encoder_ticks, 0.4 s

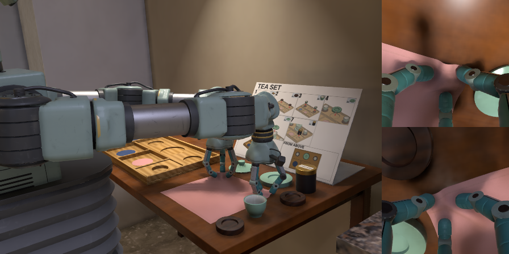R joints 86 14 -97 53 -118 97 55, 638 -131 14, 0 0 -100, -70 71 0, 31, tips 0 -23 146, 20 11 145, -21 11 146. L joints 81 5 -86 46 -131 104 54, 636 56 14, 1 0 -100, 71 71 1, 33, tips 0 24 146, 22 -12 146, -22 -12 146. Torso joints 305. Base. Camera -22 -787 442, 53 81 -24, 83 -56 -7
3021,2211,941,2648,706,3146,2669,31,0,-23,146,20,11,145,-21,11,146,2974,2102,1066,2574,555,3227,2661,33,0,24,146,22,-12,146,-22,-12,146,305,0,0,2048

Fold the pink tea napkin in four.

3017,2212,940,2652,705,3145,2672,0,0,-10,142,5,3,140,-6,3,141,2970,2105,1065,2581,554,3226,2667,0,0,9,141,5,-3,139,-4,-2,139,305,0,0,2048
